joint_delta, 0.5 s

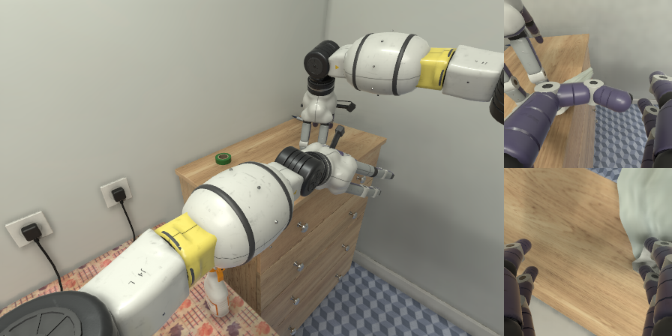R joints -66 146 59 54 -81 82 71, 954 -621 1009, 17 -25 -95, -53 79 -31, 202, tips 30 -117 235, 29 117 235, -29 117 234, -29 -117 235. L joints 92 -13 -93 63 -95 22 -89, 756 -530 1034, 28 -87 -41, -96 -25 -13, 65, tips 29 125 233, 29 35 156, -29 -117 234, -29 117 235. Torso joints 554. Camera 308 116 1485, 71 -47 -52, -57 -82 -2

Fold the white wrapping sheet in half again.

R500500499501499499501500t500500500i500501500m500499500r500500500 L496502494505489494511499t500499500i500500500m500500500r500500500
